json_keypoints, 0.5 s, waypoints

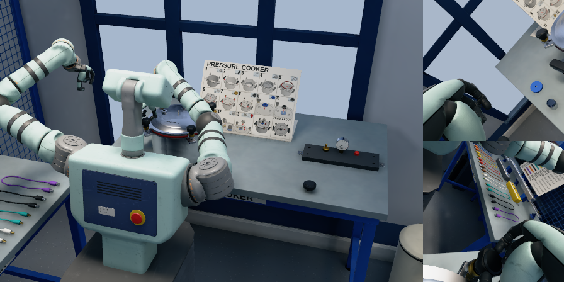R 467 150 1033, 0 0 -100, -69 72 0, 18, tips 13 17 91, 14 60 91, 6 36 59. L 475 382 1140, 0 0 -100, -100 2 0, 28, tips 13 -11 91, 13 -67 92, 6 -37 62. Base. Camera -988 -570 1924, 81 26 -52, 30 -96 -1
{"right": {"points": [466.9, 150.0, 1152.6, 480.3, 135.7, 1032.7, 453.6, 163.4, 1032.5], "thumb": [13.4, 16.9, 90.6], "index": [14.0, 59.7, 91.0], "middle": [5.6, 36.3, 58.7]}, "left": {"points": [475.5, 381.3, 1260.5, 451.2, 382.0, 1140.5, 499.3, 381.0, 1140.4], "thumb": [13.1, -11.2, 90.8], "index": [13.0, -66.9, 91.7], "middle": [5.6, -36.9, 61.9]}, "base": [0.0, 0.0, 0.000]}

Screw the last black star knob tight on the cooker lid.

{"right": {"points": [466.7, 148.0, 1152.3, 463.3, 137.1, 1032.3, 470.5, 159.7, 1032.4], "thumb": [13.7, 24.9, 88.5], "index": [14.9, 51.1, 88.4], "middle": [5.6, 36.3, 54.0]}, "left": {"points": [475.4, 379.8, 1260.9, 451.0, 380.8, 1141.0, 499.1, 379.8, 1140.9], "thumb": [13.8, -11.3, 90.8], "index": [12.9, -66.8, 91.7], "middle": [5.6, -36.9, 62.0]}, "base": [0.0, 0.1, 0.000]}
